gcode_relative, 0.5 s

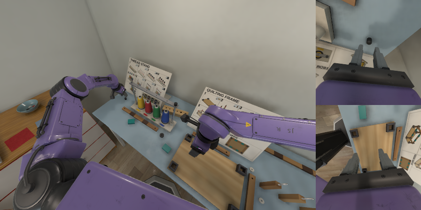R 320 -80 1031, 0 0 -100, 97 -26 0, 58. L 644 506 856, 34 -3 -94, 9 100 0, 33. Base. Camera 123 25 1491, 61 21 -76, 32 -95 0

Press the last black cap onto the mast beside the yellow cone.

T2 G91 G1 X1.4 Y0.1 Z-34.1
